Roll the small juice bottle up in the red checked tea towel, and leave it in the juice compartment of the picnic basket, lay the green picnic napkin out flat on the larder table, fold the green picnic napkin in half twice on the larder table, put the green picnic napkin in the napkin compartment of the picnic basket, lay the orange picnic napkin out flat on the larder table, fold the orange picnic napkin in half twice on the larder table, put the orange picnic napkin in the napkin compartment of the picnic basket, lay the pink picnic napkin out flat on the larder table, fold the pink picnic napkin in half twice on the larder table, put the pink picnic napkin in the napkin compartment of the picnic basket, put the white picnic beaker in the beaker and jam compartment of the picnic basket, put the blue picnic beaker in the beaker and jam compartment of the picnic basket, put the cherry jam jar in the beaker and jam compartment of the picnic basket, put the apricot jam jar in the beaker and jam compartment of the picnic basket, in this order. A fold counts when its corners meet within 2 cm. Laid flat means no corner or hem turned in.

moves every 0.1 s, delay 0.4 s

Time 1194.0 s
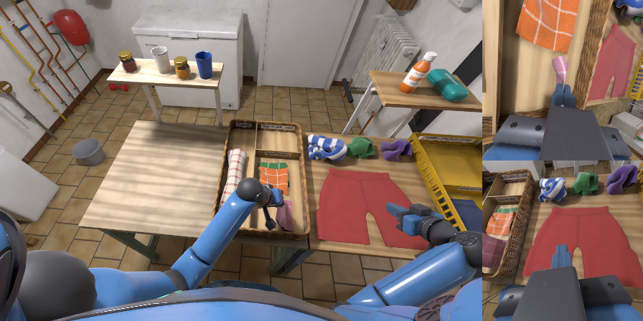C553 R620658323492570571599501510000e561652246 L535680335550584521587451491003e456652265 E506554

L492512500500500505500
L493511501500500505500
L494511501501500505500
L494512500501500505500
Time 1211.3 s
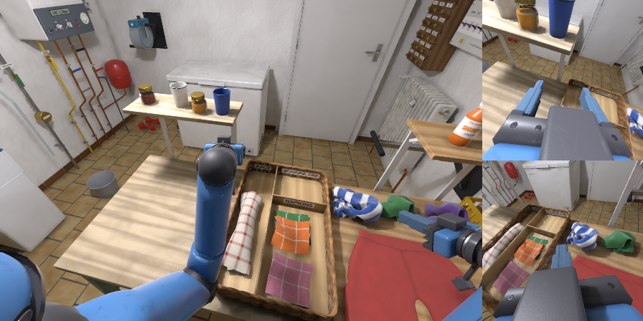C540 R607617334475550583596500529000e582649254 L491595382504546589600500495074e473641302 E513541

hold
B500499500
B500497500
B500494500
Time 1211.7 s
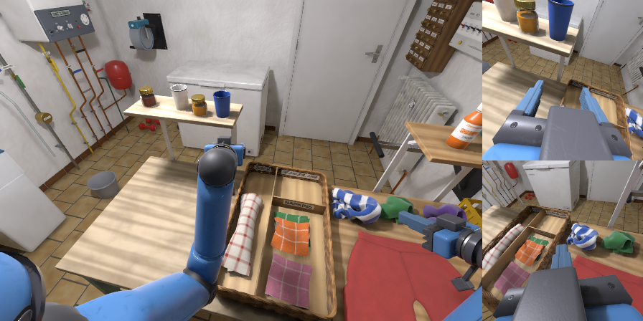C540 R607618334475550583596500529000e582650254 L491595382504546589600500495074e473641301 E513541

B500494500
B500496500
hold
hold
hold
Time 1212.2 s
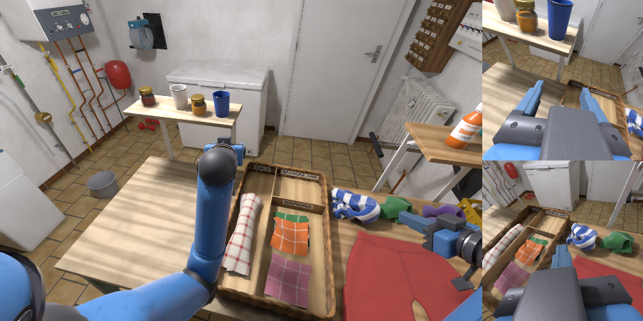C540 R607618334475550583596500529000e582649254 L491595382505546589600500495074e474641301 E513541

hold
hold
hold
hold
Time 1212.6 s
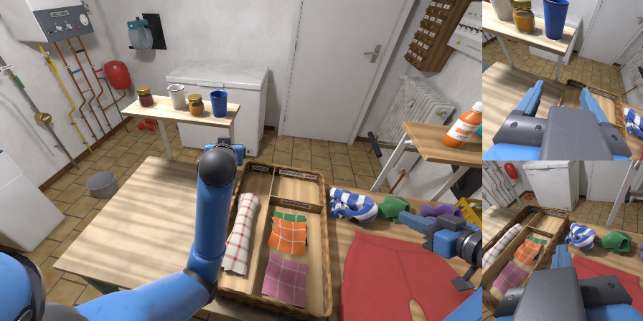C540 R607618334475550583596500529000e581649254 L491595382504546589600500495074e473641301 E513541

hold
hold
hold
hold
